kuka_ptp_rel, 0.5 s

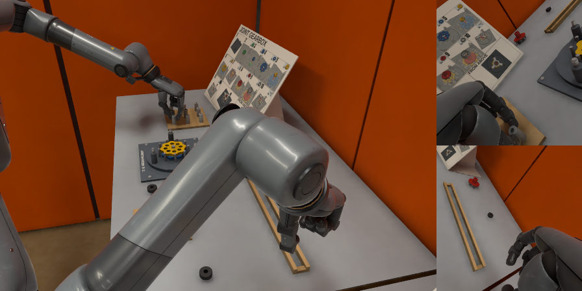R joints 0 38 25 120 54 -93 -12, 479 -441 162, 0 0 -100, 96 28 0, 15, tips 17 24 108, 26 68 109, 6 44 75, -13 40 67. L joints 45 79 -69 108 69 -27 13, 584 264 42, 4 -3 -100, -82 57 -5, 0, tips 16 -35 123, 25 -59 125, 6 -44 65, -13 -41 57. Torso joints 646. Base. Camera 170 -708 559, 44 73 -52, 86 -51 0

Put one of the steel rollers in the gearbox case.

R: PTP_REL {A1 0.10, A2 0.08, A3 0.06, A4 -0.02, A5 0.09, A6 -0.12, A7 0.05}
R: GRIP(15.0)
L: PTP_REL {A1 4.04, A2 3.67, A3 1.82, A4 8.68, A5 2.60, A6 -4.82, A7 2.24}
L: GRIP(0.0)
L: SET_middle({middle_x 0.0, middle_y -1.0, middle_z -1.6})
L: SET_ring({ring_x -0.2, ring_y -1.2, ring_z -1.2})
SET_torso({t1 -1.1})
